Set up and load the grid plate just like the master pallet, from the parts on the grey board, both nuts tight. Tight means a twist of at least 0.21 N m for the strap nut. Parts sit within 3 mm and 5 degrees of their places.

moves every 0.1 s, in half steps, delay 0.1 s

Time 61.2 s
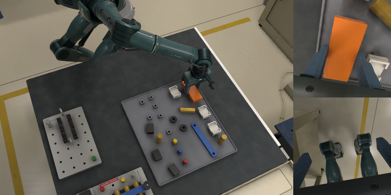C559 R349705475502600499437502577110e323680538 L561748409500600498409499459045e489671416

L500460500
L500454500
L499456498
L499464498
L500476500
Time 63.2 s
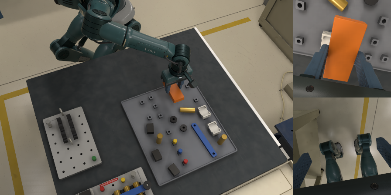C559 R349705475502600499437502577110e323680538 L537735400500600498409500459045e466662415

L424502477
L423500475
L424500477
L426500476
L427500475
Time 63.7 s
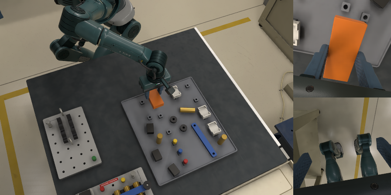C559 R349705475502600499437502577110e323680538 L516735394500600498409500459045e448661417

L426502476
L426502476
L423502475
L425502474
L426502473
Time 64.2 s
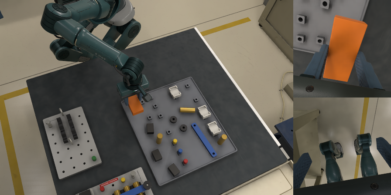C559 R349705475502600499437502577110e323680538 L495736386500600498409500459045e433662421

L427498475
L429496476
L426500476
L423504475500502500500
L424504477
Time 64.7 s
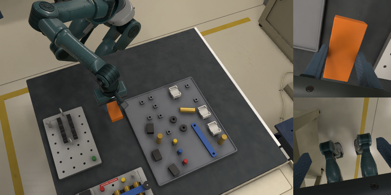C559 R349705475502600499437502577110e323680538 L475736379500600498409500459045e420666427

L427502475
L427500475
L427500477
L427506477
L430516478
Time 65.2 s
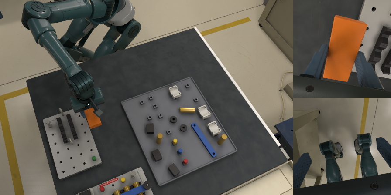C559 R349705475502600499437502577110e323680538 L455737372501600499409500459045e412670432

L449530482
L473540491
L491536496
L499524498
hold
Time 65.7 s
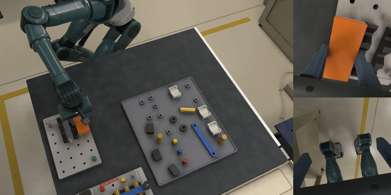C559 R349705475502600499437502577110e323680538 L446746369500600499409500459045e408676432

L501502502
hold
L500498500
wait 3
L499500498
L499502498
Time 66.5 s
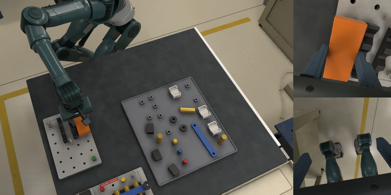C559 R349705475502600499437502577110e323680538 L446746369500600498409500459045e408677432

L498504501
L498504501
L500504500
L500504500
L500504500
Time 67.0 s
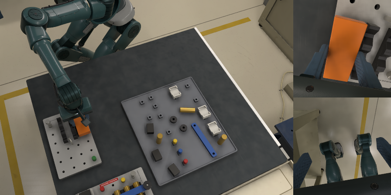C559 R349705475502600499437502577110e323680538 L446748369500600498409500459045e408677432

L500506500
L500506500
L500500500
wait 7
L501500497
hold
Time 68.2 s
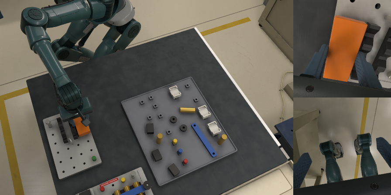C559 R349705475502600499437502577110e323680538 L445748369500600499409500459045e408677432

L501502497
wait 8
L502500499
hold
hold
L500502500
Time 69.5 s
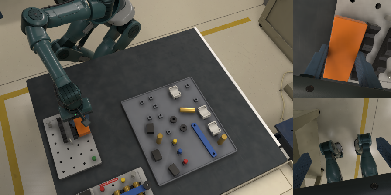C559 R349705475502600499437502577110e323680538 L445748369500600499409499459045e408677432

hold
hold
hold
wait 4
L500500500500500500515
L500500500500500500507
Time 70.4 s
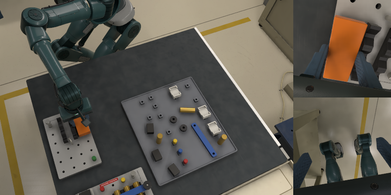C559 R349705475502600499437502577110e323680538 L445749369500600499409500459047e408678432

hold
hold
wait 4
L500492500
L500480500
L500464500
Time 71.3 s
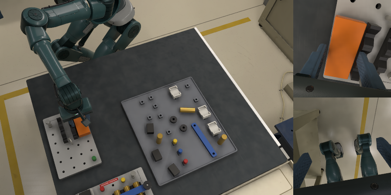C559 R349705475502600499437502577110e323680538 L445748369500600499409500459052e408677432

L504452502
L516450507500496500500
L532456510499490498500
L547474515500480496500
L557490519499470494500
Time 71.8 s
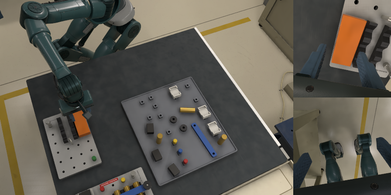C559 R349705475502600499437502577110e323680538 L449736370501600498410500456052e409672434

L566498522499466494500
L571500526497468495500
L574502527497468495500
L574502527499466494500
L574502527499466494500
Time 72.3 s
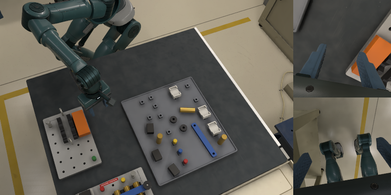C559 R349705475502600499437502577110e323680538 L467735377506600497427502432052e411672431

L575500529499466494500
L573500530499466494500
L573500530497468492500
L575502529497468492500e528500478
L575502526499466494500
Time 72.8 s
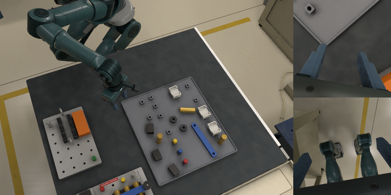C559 R349705475502600499437502577110e323680538 L486735386513599498453504412052e417673426

L574500527499466494500
L573500525499466494500
L571500526499468494500
L572500528497468492500
L570502529496466493500
